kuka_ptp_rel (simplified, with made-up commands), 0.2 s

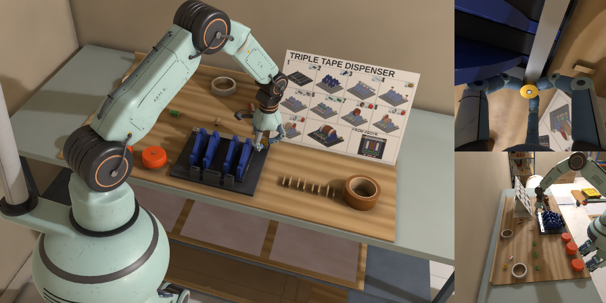R joints 30 43 91 6 39 -21, 460 -276 40, 0 0 -100, 98 -22 0, 25, tips 0 -22 132, 18 9 132, -12 15 132. Torso joints 280. Base. Camera -612 -478 1035, 69 21 -69, 32 -95 3

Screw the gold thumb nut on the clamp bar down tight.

GRIP(31.4)
SET_thumb({thumb_x 0.0, thumb_y -1.6, thumb_z 0.2})
SET_index({index_x 0.9, index_y 1.2, index_z 0.2})
